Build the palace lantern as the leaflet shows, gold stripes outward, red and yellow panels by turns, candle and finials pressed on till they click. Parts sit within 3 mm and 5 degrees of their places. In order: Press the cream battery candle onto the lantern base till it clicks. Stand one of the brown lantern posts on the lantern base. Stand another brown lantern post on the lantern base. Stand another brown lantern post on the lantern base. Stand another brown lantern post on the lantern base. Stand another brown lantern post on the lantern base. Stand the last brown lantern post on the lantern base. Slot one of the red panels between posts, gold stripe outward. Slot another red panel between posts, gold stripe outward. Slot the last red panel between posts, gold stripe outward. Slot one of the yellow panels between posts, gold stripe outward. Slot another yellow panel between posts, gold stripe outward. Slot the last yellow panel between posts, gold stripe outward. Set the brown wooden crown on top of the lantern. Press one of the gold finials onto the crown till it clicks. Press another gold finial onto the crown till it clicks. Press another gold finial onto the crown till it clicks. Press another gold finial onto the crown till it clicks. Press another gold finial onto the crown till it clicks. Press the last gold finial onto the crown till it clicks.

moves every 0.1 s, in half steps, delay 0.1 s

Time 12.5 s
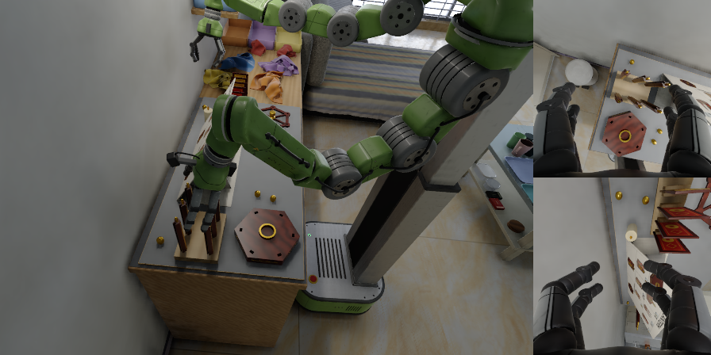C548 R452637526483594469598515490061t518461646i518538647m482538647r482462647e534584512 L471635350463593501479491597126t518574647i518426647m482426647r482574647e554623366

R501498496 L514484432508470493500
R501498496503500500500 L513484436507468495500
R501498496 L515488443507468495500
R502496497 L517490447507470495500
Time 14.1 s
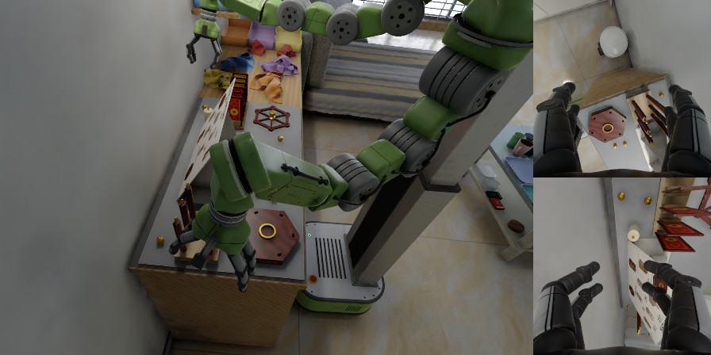C548 R449638523484595474599514491061t518461646i518538647m482538647r482462647e532582510 L487632312481598494408485537126t518574647i518426647m482426647r482574647e554611350

R501498496 L523498467507470495500
R501496496503500500500 L521498473504476495500
R504498495 L516498482502482497500
L511498493
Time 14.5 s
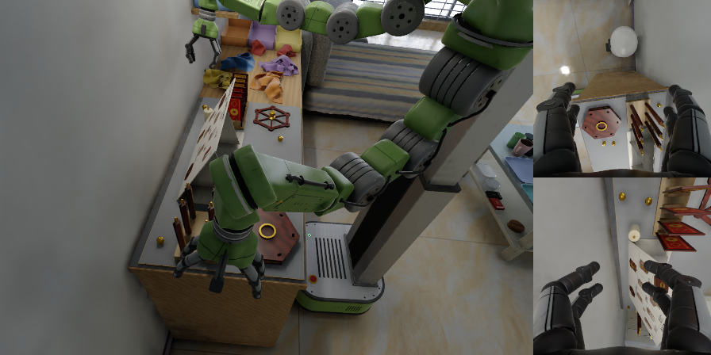C548 R449637523485596475599514491061t518461646i518538647m482538647r482462647e531581509 L491632306486599494402487516126t518574647i518426647m482426647r482574647e555608347

hold
R504496501 L503498502500500500500
hold
hold
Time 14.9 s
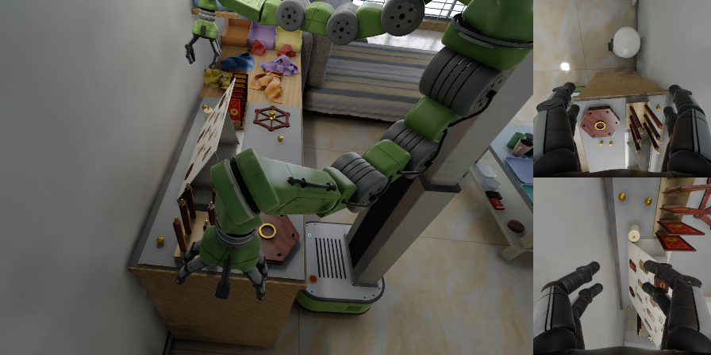C548 R449637523485596476599514491061t518461646i518538647m482538647r482462647e531582509 L492632305487599495401488512126t518574647i518426647m482426647r482574647e555607346

hold
hold
R507498501
L503496502
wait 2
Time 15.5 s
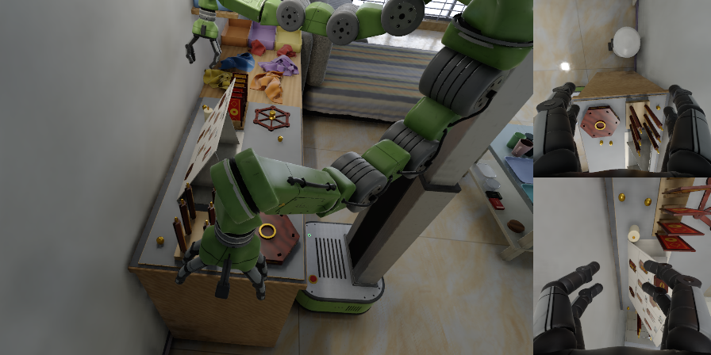C548 R449637523485596476599513491061t518461646i518538647m482538647r482462647e531582509 L492632305487599495401488512126t518574647i518426647m482426647r482574647e555607346

hold
R504502498 L503502500
R504510498e497508500 L503510500e497510500
R506522499e497522500 L504522501e497522500
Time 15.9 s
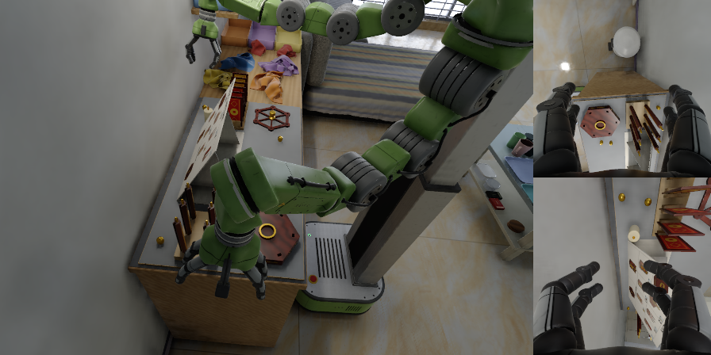C548 R449638523485596476599513491061t518461646i518538647m482538647r482462647e531582509 L492632305487599495401488512126t518574647i518426647m482426647r482574647e555607346

R506534499e499532502 L504534501e497534500
R504544501e499536502 L502544501e497544500
R504548501e497540500 L502548501e497548500
R504546501e497542500 L502544501e496546499
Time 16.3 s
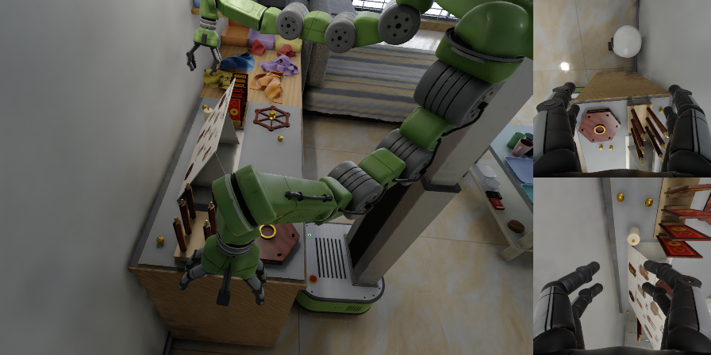C548 R449646523485596476599513491061t518461646i518538647m482538647r482462647e531589509 L492641305487599495401488512126t518574647i518426647m482426647r482574647e556614346

R504544498e497542500 L503544500e496546499
R506542499e498542499 L504542501e496544499
R506542499e497540500 L504540501e497544500
R506540499e497538500 L503540500e496542499
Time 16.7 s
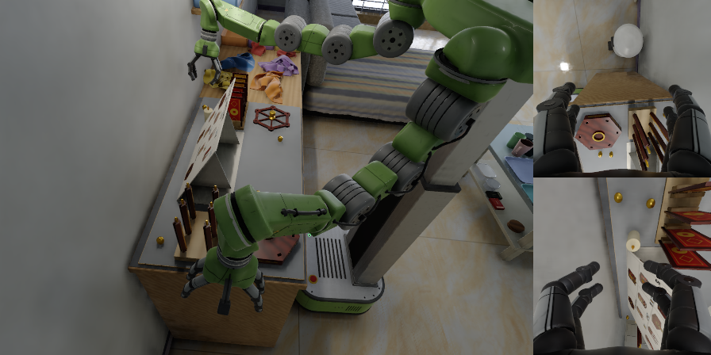C548 R449656523485596476599513491061t518461646i518538647m482538647r482462647e531599509 L492650305487599495401488512126t518574647i518426647m482426647r482574647e556624347

R506540499e497538500 L502540501e496542499
R504540498e497538500 L502540501e497542500
R503538500e497538500 L504538501e497540500
R503538500e497538500 L504540501e497542500
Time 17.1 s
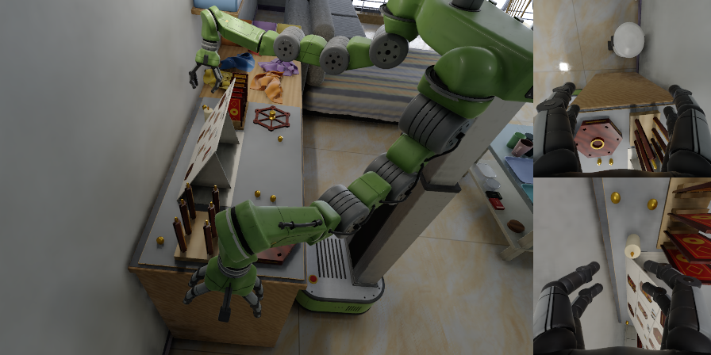C548 R449665523485596476599513491061t518461646i518538647m482538647r482462647e531608509 L492659305487599495401488512126t518574647i518426647m482426647r482574647e556633346

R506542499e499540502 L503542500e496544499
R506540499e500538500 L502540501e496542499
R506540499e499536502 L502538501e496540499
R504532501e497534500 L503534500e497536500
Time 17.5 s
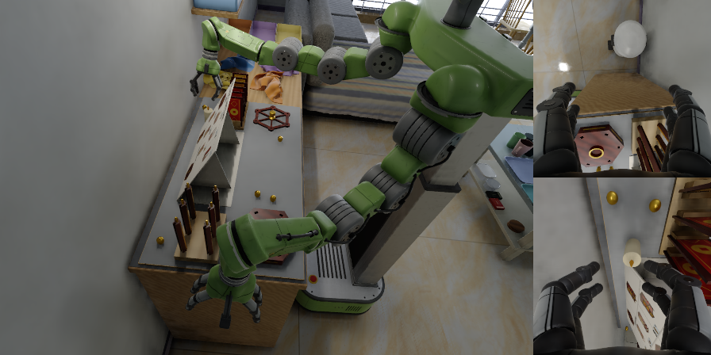C548 R449674523485596476599514491061t518461646i518538647m482538647r482462647e531617509 L492668305487599495401488512126t518574647i518426647m482426647r482574647e556642346

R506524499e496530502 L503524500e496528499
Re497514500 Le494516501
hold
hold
